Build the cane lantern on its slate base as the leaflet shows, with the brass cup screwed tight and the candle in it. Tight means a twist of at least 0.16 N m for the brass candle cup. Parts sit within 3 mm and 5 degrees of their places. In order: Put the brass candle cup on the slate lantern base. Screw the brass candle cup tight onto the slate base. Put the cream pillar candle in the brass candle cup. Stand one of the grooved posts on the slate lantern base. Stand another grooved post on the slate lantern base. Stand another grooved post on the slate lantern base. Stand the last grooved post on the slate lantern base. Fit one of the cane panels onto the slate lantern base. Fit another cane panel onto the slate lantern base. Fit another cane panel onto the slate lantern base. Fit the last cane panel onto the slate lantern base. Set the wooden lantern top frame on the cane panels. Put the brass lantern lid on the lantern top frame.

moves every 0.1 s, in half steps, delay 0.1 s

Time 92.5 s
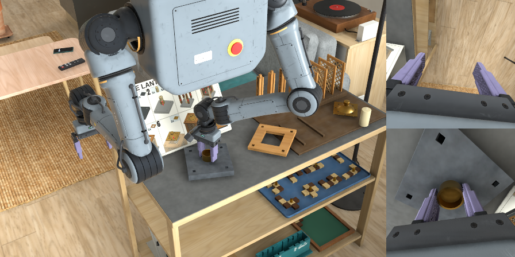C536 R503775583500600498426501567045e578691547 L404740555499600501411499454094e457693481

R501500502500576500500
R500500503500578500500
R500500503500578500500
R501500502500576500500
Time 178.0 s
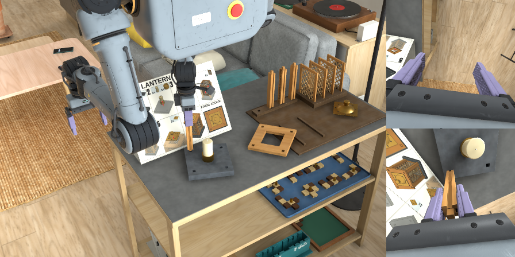C536 R486743598501600501511501401025e552650624 L404715555499600501411499454094e457667481

hold
R500504500
hold
R500504500
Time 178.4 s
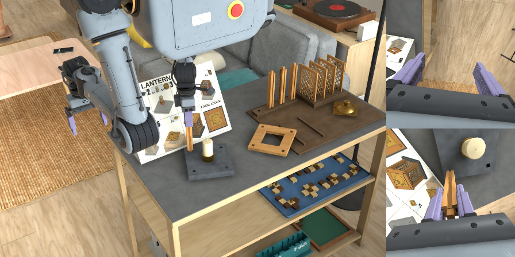C536 R486744598501600501511501401025e552650624 L404715555499600501411499454094e457667481

R500504500
R500506500
R500504500
R500504500
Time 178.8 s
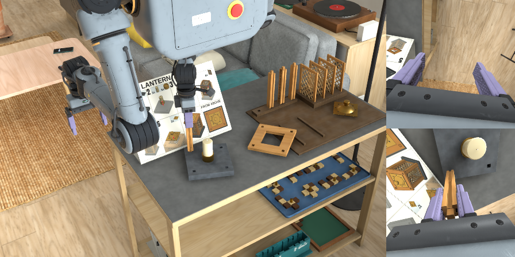C536 R486745598501600501511501401025e551650624 L404715555499600501411499454094e457667481

R500504500
R500504500
R500504500
R500504500
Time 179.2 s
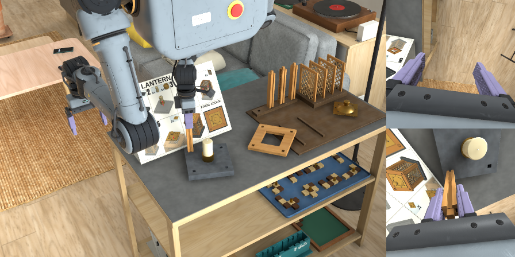C536 R486746598501600501511501401025e552651624 L404715555499600501411499454094e457667481

R500504500
R500504500
R500506500
R500508500
R500500500
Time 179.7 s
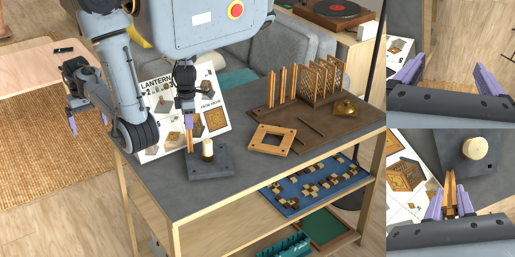C536 R485746598501600501511501401025e551651623 L404715555499600501411499454094e457667481

hold
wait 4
R500502500
R500508500
R500512500
